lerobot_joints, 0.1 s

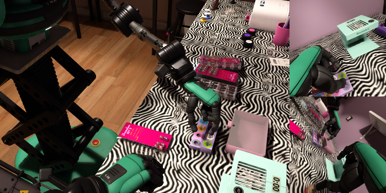R joints -59 116 28 83 26 45 36, 558 -319 115, 48 32 -82, 24 85 47, 40, tips 15 9 125, 15 84 126, 6 43 74, -10 40 66, -22 40 60. L joints 49 6 -49 78 12 -55 53, 623 -89 77, 15 -36 -92, -98 6 -19, 17, tips 15 -24 124, 15 -69 125, 7 -44 74, -10 -40 66, -22 -39 59. Torso joints 230. Camera 658 -595 614, -28 70 -66, 93 37 0
{"right_j1.pos": -58.5, "right_j2.pos": 115.6, "right_j3.pos": 27.6, "right_j4.pos": 83.2, "right_j5.pos": 25.9, "right_j6.pos": 44.6, "right_j7.pos": 35.6, "right_grip.pos": 41, "right_thumb_x.pos": 15.1, "right_thumb_y.pos": 9.2, "right_thumb_z.pos": 124.5, "right_index_x.pos": 15.1, "right_index_y.pos": 84.0, "right_index_z.pos": 125.6, "right_middle_x.pos": 6.3, "right_middle_y.pos": 43.4, "right_middle_z.pos": 74.2, "right_ring_x.pos": -10.3, "right_ring_y.pos": 40.1, "right_ring_z.pos": 66.3, "right_little_x.pos": -21.6, "right_little_y.pos": 39.6, "right_little_z.pos": 59.7, "left_j1.pos": 49.1, "left_j2.pos": 5.7, "left_j3.pos": -49.1, "left_j4.pos": 78.0, "left_j5.pos": 12.2, "left_j6.pos": -54.7, "left_j7.pos": 53.4, "left_grip.pos": 18, "left_thumb_x.pos": 14.7, "left_thumb_y.pos": -24.3, "left_thumb_z.pos": 124.5, "left_index_x.pos": 14.9, "left_index_y.pos": -69.2, "left_index_z.pos": 125.2, "left_middle_x.pos": 6.6, "left_middle_y.pos": -43.7, "left_middle_z.pos": 74.2, "left_ring_x.pos": -10.1, "left_ring_y.pos": -40.1, "left_ring_z.pos": 65.7, "left_little_x.pos": -21.6, "left_little_y.pos": -38.7, "left_little_z.pos": 59.3, "t1.pos": 229.7}

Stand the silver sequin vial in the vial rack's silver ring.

{"right_j1.pos": -58.5, "right_j2.pos": 115.6, "right_j3.pos": 27.6, "right_j4.pos": 83.2, "right_j5.pos": 25.9, "right_j6.pos": 44.6, "right_j7.pos": 35.6, "right_grip.pos": 41, "right_thumb_x.pos": 15.2, "right_thumb_y.pos": 8.4, "right_thumb_z.pos": 124.1, "right_index_x.pos": 15.0, "right_index_y.pos": 84.5, "right_index_z.pos": 125.6, "right_middle_x.pos": 6.3, "right_middle_y.pos": 43.4, "right_middle_z.pos": 74.3, "right_ring_x.pos": -9.8, "right_ring_y.pos": 40.1, "right_ring_z.pos": 66.2, "right_little_x.pos": -21.4, "right_little_y.pos": 39.3, "right_little_z.pos": 59.1, "left_j1.pos": 50.7, "left_j2.pos": 8.8, "left_j3.pos": -52.9, "left_j4.pos": 80.3, "left_j5.pos": 16.1, "left_j6.pos": -52.8, "left_j7.pos": 46.7, "left_grip.pos": 18, "left_thumb_x.pos": 14.9, "left_thumb_y.pos": -24.1, "left_thumb_z.pos": 124.5, "left_index_x.pos": 14.5, "left_index_y.pos": -68.9, "left_index_z.pos": 125.2, "left_middle_x.pos": 6.6, "left_middle_y.pos": -43.7, "left_middle_z.pos": 74.2, "left_ring_x.pos": -10.1, "left_ring_y.pos": -40.1, "left_ring_z.pos": 65.8, "left_little_x.pos": -21.3, "left_little_y.pos": -38.8, "left_little_z.pos": 58.7, "t1.pos": 229.8}
